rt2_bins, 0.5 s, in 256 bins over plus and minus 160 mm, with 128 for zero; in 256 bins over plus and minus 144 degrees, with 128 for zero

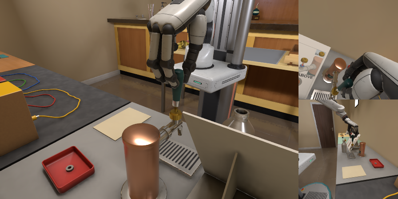R 581 350 264, 0 1 -100, 99 -10 0, 18, tips 21 46 177, 34 85 177, 8 85 177, -14 60 80, -31 59 72. Base. Camera 888 642 415, -54 -71 -45, -79 61 -2

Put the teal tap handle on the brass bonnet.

0 129 128 128 128 128 85 249 128 128 128 128 128 128 128 128 128 128 128 128 128 128 128 128 128 128
